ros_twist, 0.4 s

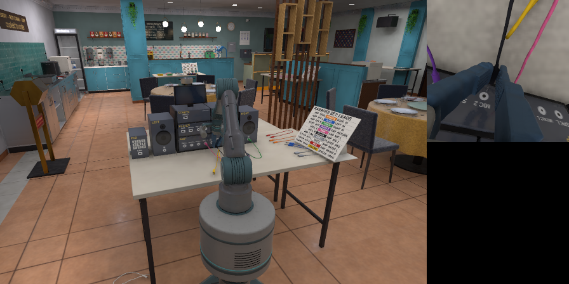R 675 -50 855, 26 4 -96, -15 99 0, 10. Base. Camera -931 313 1511, 91 -20 -36, -22 -98 -1

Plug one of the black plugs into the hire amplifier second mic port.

twist: {linear: {x: 0.026, y: 0.005, z: -0.001}, angular: {x: 0.00, y: 0.00, z: 0.00}}
gripper: {position: 0.000}
cmd_vel: {linear: {x: 0.000, y: 0.000}, angular: {z: 0.000}}
